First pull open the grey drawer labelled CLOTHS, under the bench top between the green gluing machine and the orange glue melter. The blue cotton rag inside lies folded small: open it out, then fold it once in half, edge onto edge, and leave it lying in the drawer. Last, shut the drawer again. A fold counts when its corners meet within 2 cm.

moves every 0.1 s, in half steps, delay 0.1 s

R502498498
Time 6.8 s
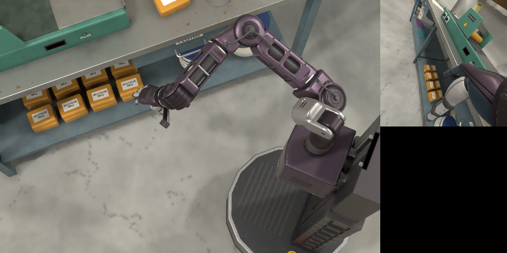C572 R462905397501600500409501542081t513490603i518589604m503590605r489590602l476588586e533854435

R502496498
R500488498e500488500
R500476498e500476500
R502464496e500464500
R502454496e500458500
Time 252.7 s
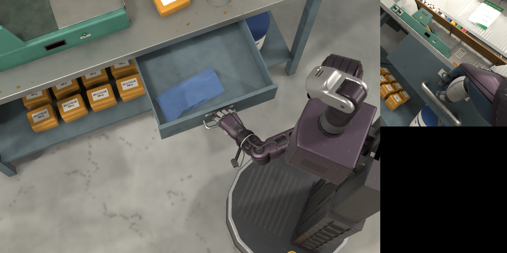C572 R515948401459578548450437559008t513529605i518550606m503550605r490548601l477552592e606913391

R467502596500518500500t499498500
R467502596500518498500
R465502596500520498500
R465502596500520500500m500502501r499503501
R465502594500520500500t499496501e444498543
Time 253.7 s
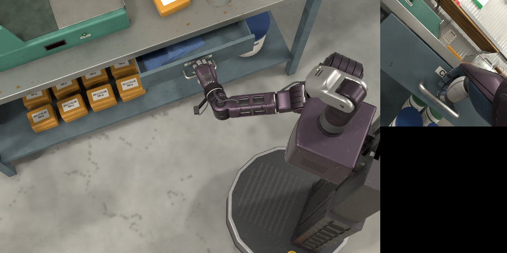C572 R497948448476578558471437572007t512529604i518550606m504548605r489553603l477552592e581913406

R482500541t501496501m499504501
R486500535m499505501
R486500533
R489500527t501496501m500506502
R491500518
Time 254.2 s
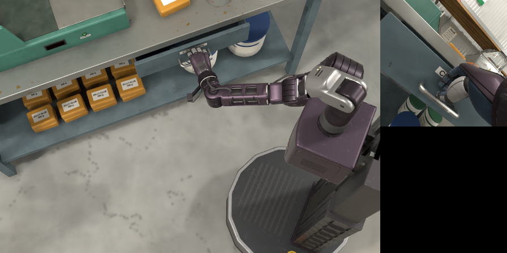C572 R493948459478577559473437573008t512529604i518550606m503548604r489551602l477552592e575911411

Rt501496501m500506502
R496500502m500506502
Rm500506502
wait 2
R498502502m500506502
R496502506
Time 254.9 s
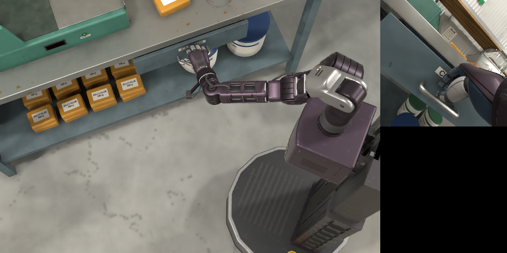C572 R492948461477578559473437573008t513529604i518550606m503550605r489551602l477552592e574910412

R494502508
R493500510
R493500512
R493500512t500495501
R495500512
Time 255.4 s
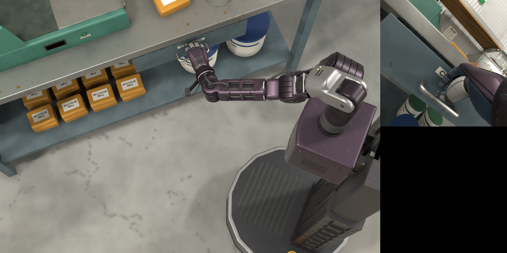C572 R491948464477577559473437573009t513529604i518550606m503551606r489551602l477552592e572909414

R495500510
R495500510
R495500510m500504501
R495500512
R495500512t500495502
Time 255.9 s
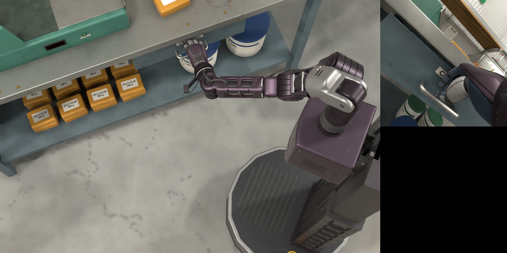C572 R490948466477578559473437573009t513529604i518550606m503551606r489551602l477552592e571909415

R495500510
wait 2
Rt500496500
Rt500497500m500507503
R498502500t500493499i500504499m500512502r500504500l500504500
R503496486t500479499i500516500m500522501r500515500l500515500
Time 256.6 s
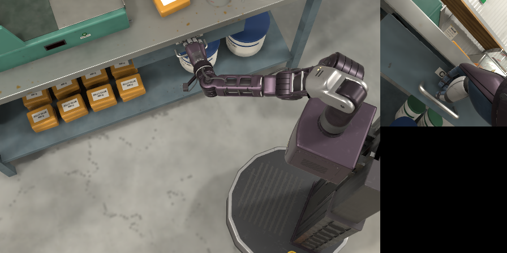C572 R489948468477577559473437573009t513527605i518550606m503548604r489551602l477552592e570908416

R510488467t500465497i500522500m500538498r501521501l500524499
R517478445t501462496i500522500m500537497r501518501l500521499
R520464429t500480498m500531495r500513500l501512498
R526458419t501501500m500519495r500507499
R528466419t501509502m500505499
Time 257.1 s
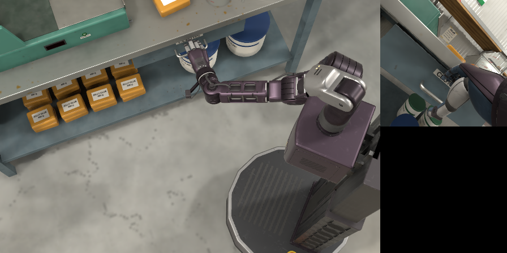C572 R492944459477578559473437573075t514492602i518574605m503585603r490573603l476577591e576911411

R523476435m500489503e529510473
R516484455t499504501m500487504r500501500
R509492476m500487503
hold
hold
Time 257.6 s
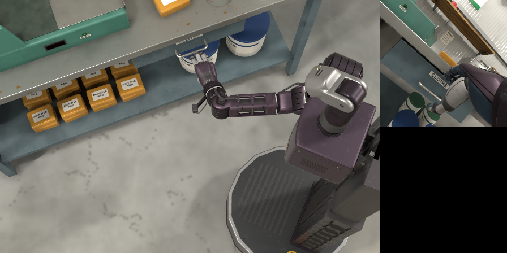C572 R498938445477578559473437573064t513502605i518576605m503580605r490577602l477577591e582913405

hold
hold
hold
R500498498
hold
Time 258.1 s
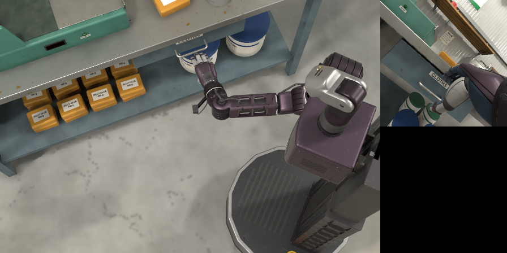C572 R498938445477578559473437573062t513502605i518576605m503577605r490577602l477577591e582913405

hold
hold
hold
hold
hold
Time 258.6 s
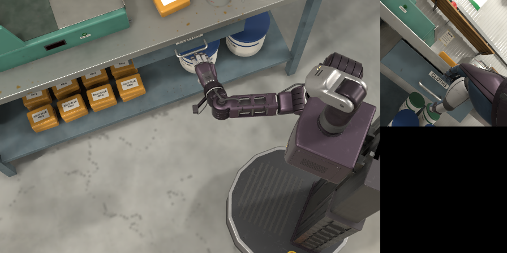C572 R498938445477578559473437573062t513502605i518576605m503576605r490577602l477577591e582913405

done
